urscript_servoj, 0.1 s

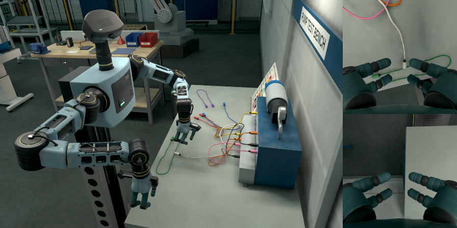R joints 69 98 -79 125 86 -80 -62, 339 -402 186, 1 0 -100, 1 100 0, 29, tips 19 -22 109, 19 23 109, -19 23 109, -19 -23 109. L joints 54 38 -79 115 59 -90 144, 368 94 90, 1 0 -100, -35 -94 0, 30, tips 19 23 109, 19 -23 109, -19 -23 109, -19 22 109. Torso joints 813. Base. Camera 643 -1000 917, -26 83 -50, 96 26 -6
servoj([1.2024, 1.7100, -1.3813, 2.1758, 1.5086, -1.3956, -1.0840]) # right
rq_move(189) # right
set_thumb([0.019, -0.022, 0.109]) # right
set_index([0.019, 0.023, 0.109]) # right
set_middle([-0.019, 0.023, 0.109]) # right
set_ring([-0.019, -0.023, 0.109]) # right
servoj([0.9443, 0.6628, -1.3783, 2.0090, 1.0363, -1.5784, 2.5058]) # left
rq_move(187) # left
set_thumb([0.019, 0.023, 0.109]) # left
set_index([0.019, -0.023, 0.109]) # left
set_middle([-0.019, -0.023, 0.109]) # left
set_ring([-0.019, 0.022, 0.109]) # left
set_torso([0.813])
set_base([0.000, 0.000, 0.0000])

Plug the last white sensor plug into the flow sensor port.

servoj([1.2027, 1.6894, -1.3787, 2.1648, 1.5053, -1.4049, -1.0754]) # right
rq_move(188) # right
servoj([0.9449, 0.6646, -1.3753, 1.9942, 1.0422, -1.5710, 2.4912]) # left
set_index([0.019, -0.023, 0.110]) # left
set_middle([-0.019, -0.023, 0.110]) # left
set_base([-0.028, -0.009, 0.0008])
